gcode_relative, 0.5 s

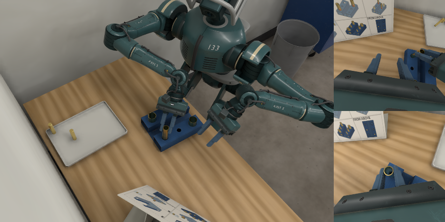R 454 91 104, 64 22 -74, 35 -94 2, 23. L 427 248 173, 64 -23 -74, -34 -94 0, 46. Base. Camera 959 443 1099, -47 -33 -82, -62 78 4

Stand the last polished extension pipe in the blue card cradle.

T1 G91 G1 X0.6 Y-0.5 Z-9.1 A0.0 B0.0 C0.0 S15.4
